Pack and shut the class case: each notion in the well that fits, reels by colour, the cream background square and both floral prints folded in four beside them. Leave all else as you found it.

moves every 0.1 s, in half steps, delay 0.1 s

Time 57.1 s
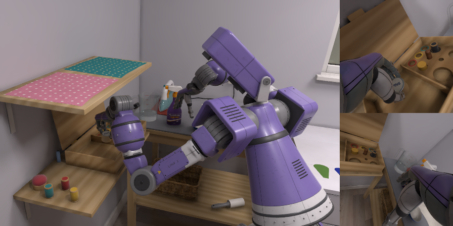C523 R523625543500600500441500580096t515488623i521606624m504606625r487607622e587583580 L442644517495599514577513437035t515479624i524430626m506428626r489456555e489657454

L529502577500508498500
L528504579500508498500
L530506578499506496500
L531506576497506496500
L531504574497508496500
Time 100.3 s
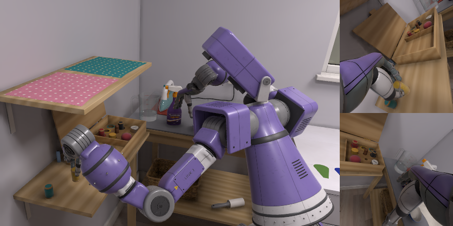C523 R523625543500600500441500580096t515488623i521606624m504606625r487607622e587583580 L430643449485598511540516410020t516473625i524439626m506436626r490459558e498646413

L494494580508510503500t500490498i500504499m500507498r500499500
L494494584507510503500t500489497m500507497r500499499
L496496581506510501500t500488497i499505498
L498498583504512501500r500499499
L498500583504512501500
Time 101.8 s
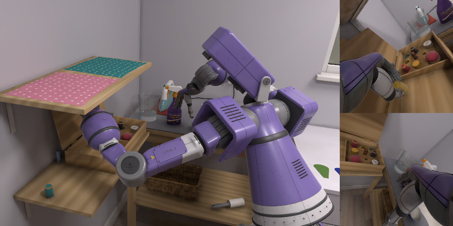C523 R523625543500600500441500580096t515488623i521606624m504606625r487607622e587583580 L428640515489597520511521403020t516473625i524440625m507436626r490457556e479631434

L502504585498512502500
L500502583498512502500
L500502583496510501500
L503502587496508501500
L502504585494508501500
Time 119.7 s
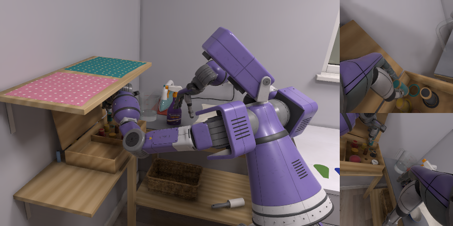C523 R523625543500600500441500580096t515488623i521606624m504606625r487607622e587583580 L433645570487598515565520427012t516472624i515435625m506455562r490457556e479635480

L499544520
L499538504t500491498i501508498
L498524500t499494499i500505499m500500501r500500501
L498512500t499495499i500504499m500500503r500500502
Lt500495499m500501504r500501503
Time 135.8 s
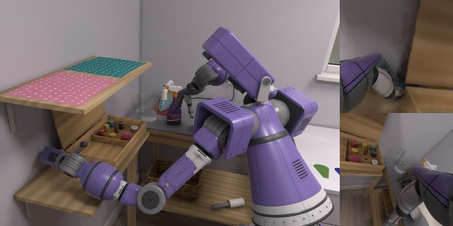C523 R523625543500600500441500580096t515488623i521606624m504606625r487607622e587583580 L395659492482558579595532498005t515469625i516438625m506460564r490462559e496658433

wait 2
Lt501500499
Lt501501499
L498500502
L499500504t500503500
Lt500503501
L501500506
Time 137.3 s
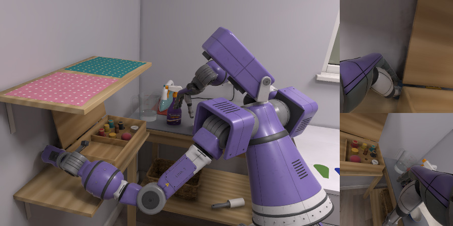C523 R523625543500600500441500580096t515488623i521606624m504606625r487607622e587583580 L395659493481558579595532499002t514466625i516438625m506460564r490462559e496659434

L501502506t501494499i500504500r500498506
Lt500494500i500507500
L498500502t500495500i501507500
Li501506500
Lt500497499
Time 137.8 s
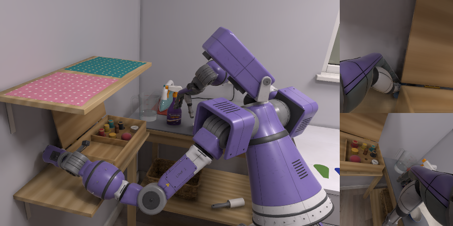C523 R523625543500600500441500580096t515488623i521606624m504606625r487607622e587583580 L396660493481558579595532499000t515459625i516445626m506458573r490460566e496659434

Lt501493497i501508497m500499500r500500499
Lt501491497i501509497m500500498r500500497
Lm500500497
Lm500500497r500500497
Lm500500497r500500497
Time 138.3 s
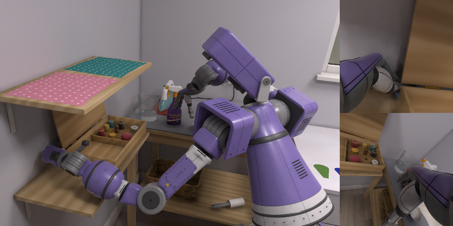C523 R523625543500600500441500580096t515488623i521606624m504606625r487607622e587583580 L395659494481558579595532499000t515457624i516447626m506458570r490460563e496659434

Lm500500497r500500497
Lr500500497
Lm500499498r500499498
Lr500499498
Lm500499498
L500500498m500499498r500499499
L501498492
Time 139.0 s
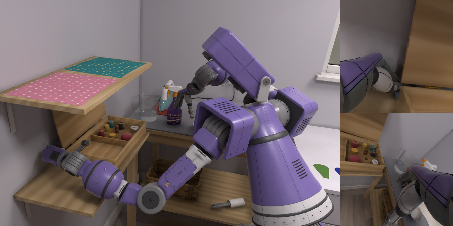C523 R523625543500600500441500580096t515488623i521606624m504606625r487607622e587583580 L395660494481558579595532499000t515457624i516447626m506457565r490459558e496659434

L501498482r499499499
L504496469
L504494461498500498500
L506490461495508493500
L509490464492518487500
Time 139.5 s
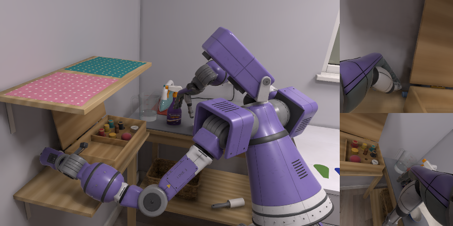C523 R523625543500600500441500580096t515488623i521606624m504606625r487607622e587583580 L396658487482559579595531498000t515457624i516447626m506456564r489458557e497658431

L510490470489524483500
L511494478489526481500
L510494484489526481500
L510496486489524481500
L512496482487524482500
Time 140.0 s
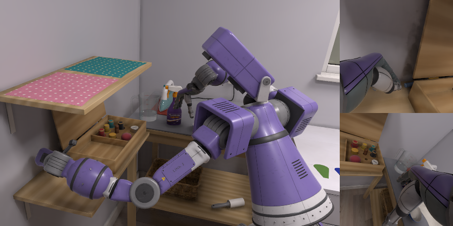C523 R523625543500600500441500580096t515488623i521606624m504606625r487607622e587583580 L400657480509566574596515475000t515457624i516447626m506456564r489458557e490647426

L515498480487526484500
L517498479487526484500
L517500479486524486500
L517502481484524486500
L518504483484526486500
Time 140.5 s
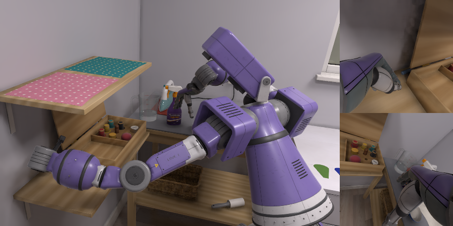C523 R523625543500600500441500580096t515488623i521606624m504606625r487607622e587583580 L405657474535572561588497453000t515457624i516447626m506456564r489458557e482634428

L520504483484526488500
L520504483482524490500
L518504487485520492500
L515502492487518494500
L511504494491514495500
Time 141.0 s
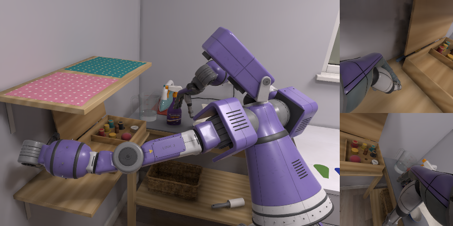C523 R523625543500600500441500580096t515488623i521606624m504606625r487607622e587583580 L411658470552574541576482437000t515457624i516447626m506456564r489458557e476623436

L508502497493508497500
L504502499496504499500
hold
hold
Li501498500m499502499r500501500
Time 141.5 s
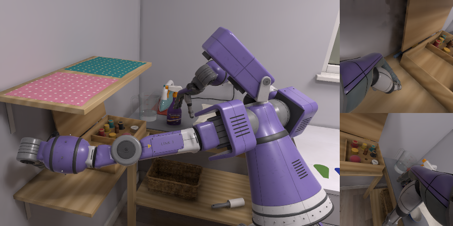C523 R523625543500600500441500580096t515488623i521606624m504606625r487607622e587583580 L412659469556575535571478434000t515457624i516447626m506456564r489458557e474619440

hold
hold
Li500496501m500502499r500501500
Li500496501m500501500
Li500496501m500501500
Li501496501m500501501r500501500
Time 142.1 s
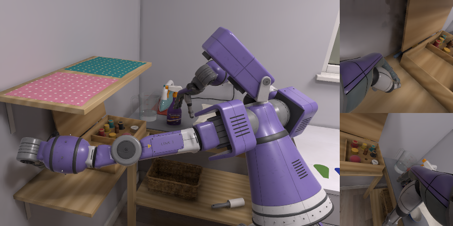C523 R523625543500600500441500580096t515488623i521606624m504606625r487607622e587583580 L412659469556575535572478434000t516452623i517439627m505459563r489459557e474619440

Li501496501
hold
Li501498500
Li501498500r501501501
hold
Lt500503500i501498500
Li501498500r500501501
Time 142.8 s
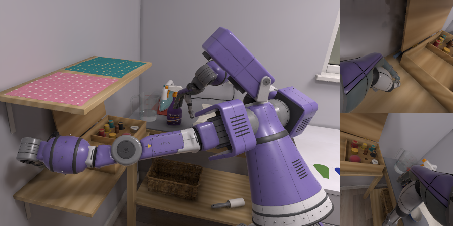C523 R523625543500600500441500580096t515488623i521606624m504606625r487607622e587583580 L412659469556575535572478434000t516450622i519433629m505460564r490461558e474619440

Lt500504501i501496501
Lt499506502
Lt499506502i501496501
hold
Lt500504501
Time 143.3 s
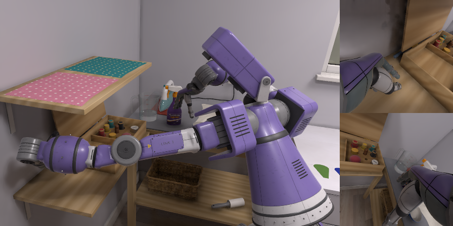C523 R523625543500600500441500580096t515488623i521606624m504606625r487607622e587583580 L412659469556575535572478434000t515457624i520428629m505460564r490462559e474619440

hold
Lt500502500
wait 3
Li501493500
hold
Li501493500
Li500493500
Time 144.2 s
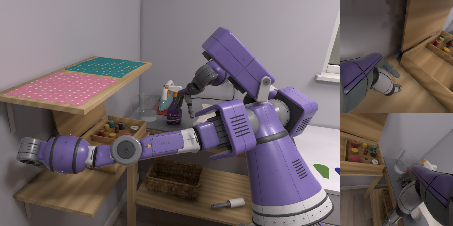C523 R523625543500600500441500580096t515488623i521606624m504606625r487607622e587583580 L412659469556575535572478434003t515461624i521425629m505460564r490462559e474619440

Li500493500
Li500493499
Li499493499
Li499490499
Li500493499
Li502493499
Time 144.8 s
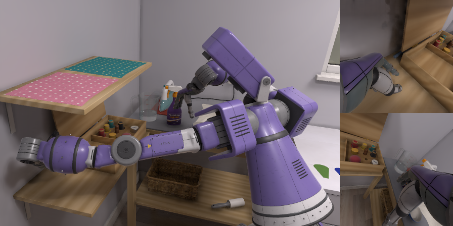C523 R523625543500600500441500580096t515488623i521606624m504606625r487607622e587583580 L412659469556575535572478434008t515461624i520416629m505460564r490462559e474619440

Li502493499
Li501493499
Li500493499
Li500493498
Li500493498
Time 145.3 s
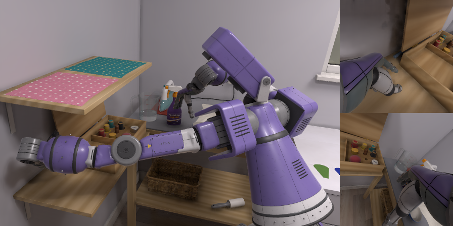C523 R523625543500600500441500580096t515488623i521606624m504606625r487607622e587583580 L412659469556575535572478434012t515461624i522407628m505460564r490462559e474619440

Li501493498
hold
Li501493498
Li500493498
Li500493498
Li500493498
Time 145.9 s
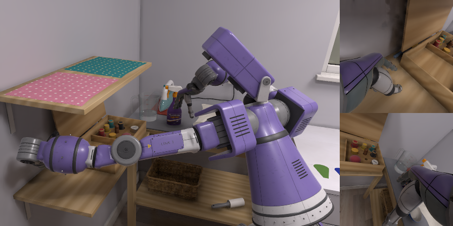C523 R523625543500600500441500580096t515488623i521606624m504606625r487607622e587583580 L412659469556575535572478434016t515461624i523400626m505460564r490462559e474619440

Li501494498
Li501494497
Li501494497
Li500494497
hold
Li500493497
hold
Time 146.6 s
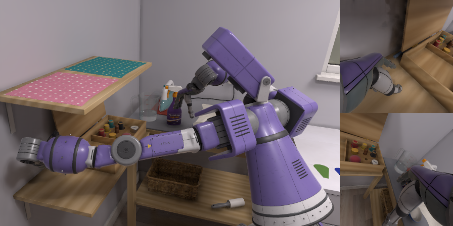C523 R523625543500600500441500580096t515488623i521606624m504606625r487607622e587583580 L412659469556575535572478434020t515461624i523392623m505460564r490462559e474619440

Li501494497
Li501494497
Li501494497
Li500494497
Li500494496
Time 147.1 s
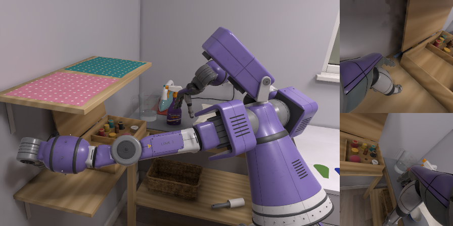C523 R523625543500600500441500580096t515488623i521606624m504606625r487607622e587583580 L412659469556575535572478434024t515461624i524384620m505460564r490462559e474619440

Li500494496
Li501494496
Lt500499500
Li500494496
Li500494496
Li500494496
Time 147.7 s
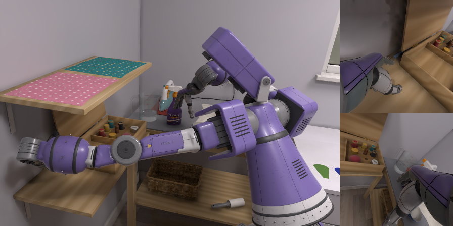C523 R523625543500600500441500580096t515488623i521606624m504606625r487607622e587583580 L412659469556575535572478434026t515460624i524378617m505460564r490462559e474619440

Li501494496
Li501494496
Li501495496
Li500495496
Li500495495
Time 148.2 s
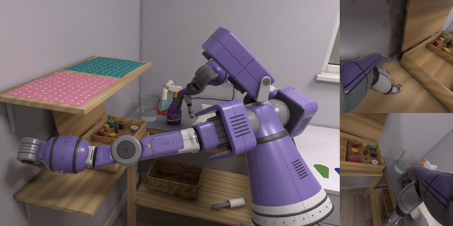C523 R523625543500600500441500580096t515488623i521606624m504606625r487607622e587583580 L412659469556575535572478434029t515460624i525371612m505460564r490462559e474619440

Li500495495
Lt500499499i501495495
hold
Li501495495
L501500504i500495495
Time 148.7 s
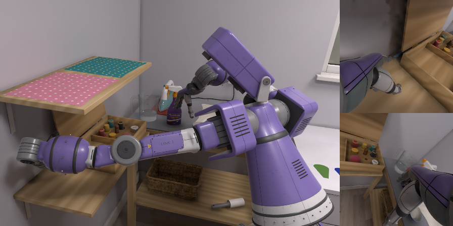C523 R523625543500600500441500580096t515488623i521606624m504606625r487607622e587583580 L412659469556575535572478434030t515459623i525367608m505460564r490462559e474619440

L501500508i500495495
L502500512500498498500i500495495
L500502512i500495495
L500502512502498500500t500501500i501495495
L502500512i501495495
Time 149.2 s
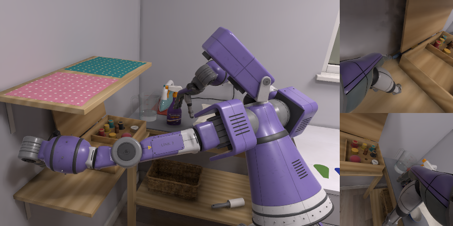C523 R523625543500600500441500580096t515488623i521606624m504606625r487607622e587583580 L412659471556574536572477435032t515459623i525364605m505460564r490462559e474621440

L501500510
L499502510500498500500t500501500
L500502512i500500499
L500502512t501498499
L501502510t501497499
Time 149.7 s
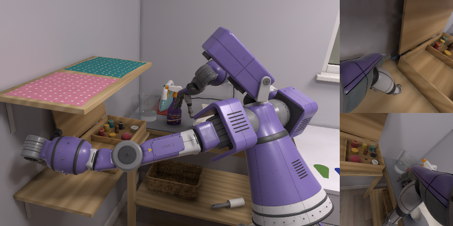C523 R523625543500600500441500580096t515488623i521606624m504606625r487607622e587583580 L412659474556574537573477435035t515460623i526361602m505460564r490462559e475623439

L501502510i501497497
L500502512t500498499i500496496
L500502512i500497497
L500502512500498500500i499500500
L499502510i500501501
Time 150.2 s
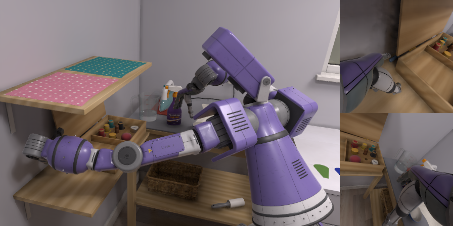C523 R523625543500600500441500580096t515488623i521606624m504606625r487607622e587583580 L413660477556574537573477435032t516457622i526359601m505460564r490462559e475625440

L499504510
L502504512i500501501
L502504512i500501501
L501502510
L499502510
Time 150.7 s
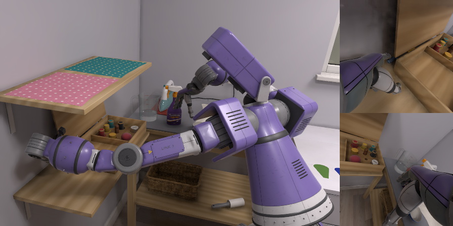C523 R523625543500600500441500580096t515488623i521606624m504606625r487607622e587583580 L413660480556574537573477436031t516456622i526361602m505460564r490462559e475626440

L499504510
L502506512
L502506512
L501504510
L501502508
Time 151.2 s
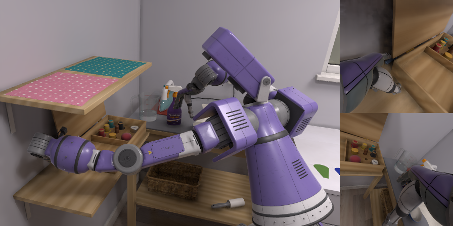C523 R523625543500600500441500580096t515488623i521606624m504606625r487607622e587583580 L413662483556574537573477436031t516456622i526361603m505460564r490462559e476628441

hold
L500500502
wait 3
L500502500
L498506502
L498508502
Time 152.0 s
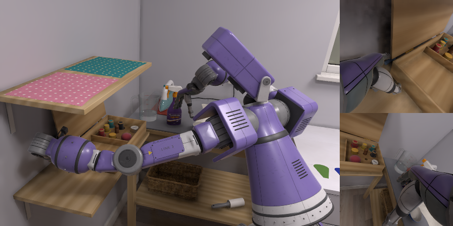C523 R523625543500600500441500580096t515488623i521606624m504606625r487607622e587583580 L413662484555574537573477436031t516456622i526361603m505460564r490462559e476628441

L500506502
L500506500
L500506500
L498506502
L498506500
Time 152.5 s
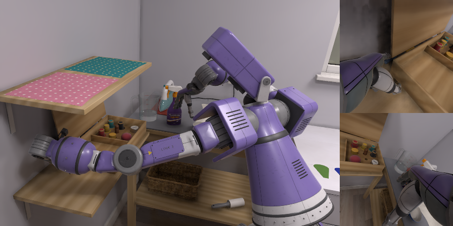C523 R523625543500600500441500580096t515488623i521606624m504606625r487607622e587583580 L413664484556574537573477436031t516456622i526361603m505460564r490462559e476629442

L500504500
L500504500
hold
L500502500
hold
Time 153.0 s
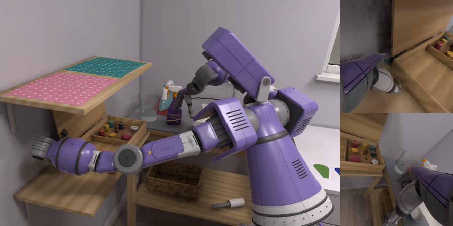C523 R523625543500600500441500580096t515488623i521606624m504606625r487607622e587583580 L413665485556574537573477436031t516456622i526361603m505460564r490462559e475629442

hold
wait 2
L502500498
L504502497
hold
L500504500
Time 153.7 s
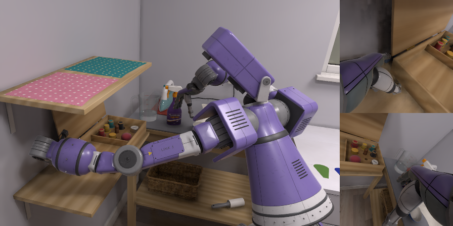C523 R523625543500600500441500580096t515488623i521606624m504606625r487607622e587583580 L413665484555574537573477436031t516456622i526361603m505460564r490462559e476629441

L500504500
Li500499498
L500504500i499497497
hold
Li498501500
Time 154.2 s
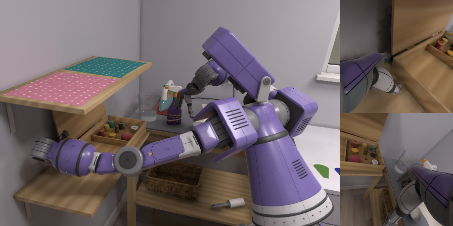C523 R523625543500600500441500580096t515488623i521606624m504606625r487607622e587583580 L413666484555574537573478436032t516456622i526360601m505460564r490462559e476630441

Li498500500
hold
Li499499499
hold
hold
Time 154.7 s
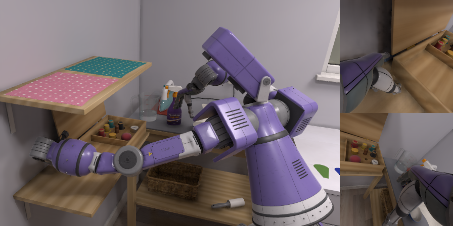C523 R523625543500600500441500580096t515488623i521606624m504606625r487607622e587583580 L413666484555574537573478436033t516456622i525357598m505460564r490462559e476630441

L500502498
L499502496
L499502494
L499500492
L501500492
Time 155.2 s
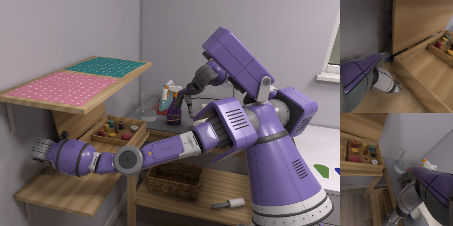C523 R523625543500600500441500580096t515488623i521606624m504606625r487607622e587583580 L413666484555574537573478436033t516456622i526357598m505460564r490462559e476629441

L501502492
L499502490
L499500490
L499500490
L499502490
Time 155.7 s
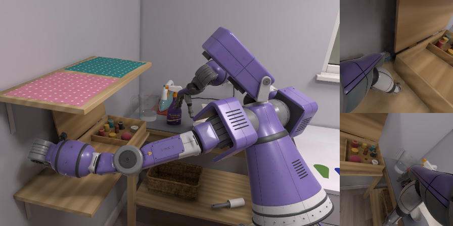C523 R523625543500600500441500580096t515488623i521606624m504606625r487607622e587583580 L413666481555574537573478436033t516456622i526357598m505460564r490462559e476629441

L499500492
L501500494
hold
hold
hold
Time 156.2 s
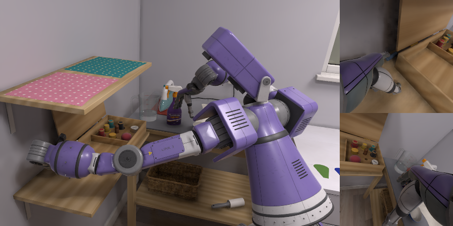C523 R523625543500600500441500580096t515488623i521606624m504606625r487607622e587583580 L413666479555574537573478436033t516456622i526357598m505460564r490462559e476628440

hold
Li500497495
Li501496494
Li502496494
Li501500501
Li500503504
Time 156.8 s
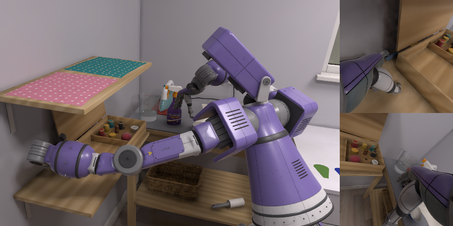C523 R523625543500600500441500580096t515488623i521606624m504606625r487607622e587583580 L413666479555574537573477436035t516456622i527354592m505460564r490462559e476628440

hold
hold
hold
hold
L500498500
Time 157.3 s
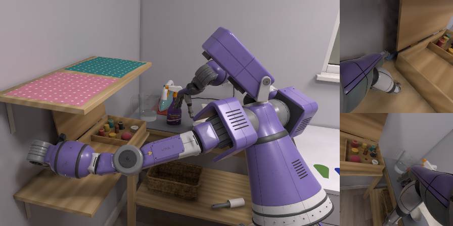C523 R523625543500600500441500580096t515488623i521606624m504606625r487607622e587583580 L413666479556574537573477436033t516456622i527357596m505460564r490462559e476628440

L500496500
L500494500
L500492502
L501492506
L503494508
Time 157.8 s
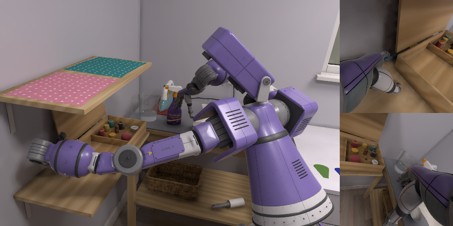C523 R523625543500600500441500580096t515488623i521606624m504606625r487607622e587583580 L413665480555574537573477436033t516456622i527357596m505460564r490462559e476628440

L505498509
L506498511
L504498512
L504500512
L504500512
